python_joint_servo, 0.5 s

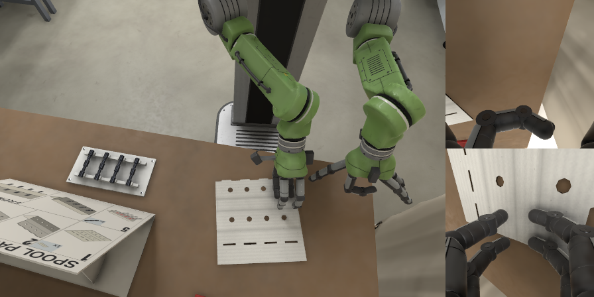R joints -33 -28 68 53 144 74 9, 523 16 24, 55 7 -84, -83 -9 -55, 22, tips 18 -20 147, 18 17 146, -18 17 146, -18 -20 147. L joints -7 -29 66 67 138 107 55, 505 182 52, 29 10 -95, 10 99 14, 126, tips 18 99 131, 18 -103 128, -18 22 97, -18 103 128. Torso joints 744. Base. Camera 730 -121 692, -45 -4 -89, -7 100 -1
right.servo_j([-0.574, -0.491, 1.186, 0.926, 2.505, 1.298, 0.157])
right.gripper.move(0.022)
right.move_thumb(0.018, -0.020, 0.147)
right.move_index(0.018, 0.017, 0.146)
right.move_middle(-0.018, 0.017, 0.146)
right.move_ring(-0.018, -0.020, 0.147)
left.servo_j([-0.120, -0.501, 1.151, 1.175, 2.405, 1.874, 0.959])
left.gripper.move(0.126)
left.move_thumb(0.018, 0.099, 0.131)
left.move_index(0.018, -0.103, 0.128)
left.move_middle(-0.018, 0.022, 0.097)
left.move_ring(-0.018, 0.103, 0.128)
torso.move(0.744)
base.move(0.000, 0.000, 0.000)

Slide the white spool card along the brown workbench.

right.servo_j([-0.661, -0.719, 1.233, 1.102, 2.450, 1.332, 0.237])
right.gripper.move(0.030)
right.move_index(0.018, 0.025, 0.148)
right.move_middle(-0.018, 0.025, 0.148)
left.servo_j([-0.120, -0.499, 1.151, 1.174, 2.405, 1.874, 0.959])
left.move_index(0.018, -0.104, 0.128)
left.move_middle(-0.018, 0.021, 0.097)
left.move_ring(-0.018, 0.104, 0.128)
